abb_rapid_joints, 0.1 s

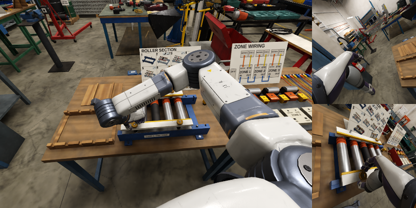R joints 87 21 -106 107 63 -106 149, 492 -111 136, 1 0 -100, 47 -88 0, 39, tips 15 20 124, 24 74 125, 6 74 125, -10 40 63, -22 40 57. L joints 102 98 -62 129 81 -69 35, 441 395 485, 42 0 -91, -91 0 -42, 96, tips 15 12 123, 21 -106 124, 4 -106 125, -13 -107 122, -28 -104 102. Torso joints 791. Base. Camera 122 -36 653, 61 -31 -72, -45 -89 0
T_ROB_R: MoveAbsJ [87.1,21.4,-106.2,107.0,63.0,-106.4,148.9], vmax, fine, tool0;
T_ROB_R: g_MoveTo 39.1;
T_ROB_R: Set_thumb [14.9,19.6,124.0];
T_ROB_R: Set_index [23.6,73.7,125.4];
T_ROB_R: Set_middle [6.2,73.9,125.3];
T_ROB_R: Set_ring [-10.0,40.3,62.9];
T_ROB_R: Set_little [-22.0,39.9,56.6];
T_ROB_L: MoveAbsJ [102.3,97.6,-62.4,129.0,80.6,-69.3,34.6], vmax, fine, tool0;
T_ROB_L: g_MoveTo 96.0;
T_ROB_L: Set_thumb [15.0,12.0,123.1];
T_ROB_L: Set_index [21.1,-105.7,124.2];
T_ROB_L: Set_middle [4.0,-106.2,125.3];
T_ROB_L: Set_ring [-12.6,-106.9,121.5];
T_ROB_L: Set_little [-28.2,-104.4,102.2];
Set_torso [791.3];
Set_base [0.0,0.0,0.0];

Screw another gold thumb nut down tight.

T_ROB_R: MoveAbsJ [89.3,24.7,-111.0,113.3,55.0,-98.0,137.9], vmax, fine, tool0;
T_ROB_R: g_MoveTo 39.3;
T_ROB_R: Set_thumb [14.7,19.3,124.0];
T_ROB_R: Set_middle [6.2,74.2,125.4];
T_ROB_R: Set_ring [-10.0,40.3,64.9];
T_ROB_R: Set_little [-21.5,39.8,57.9];
T_ROB_L: MoveAbsJ [101.7,98.5,-63.4,130.0,79.8,-68.0,35.1], vmax, fine, tool0;
Set_torso [799.5];
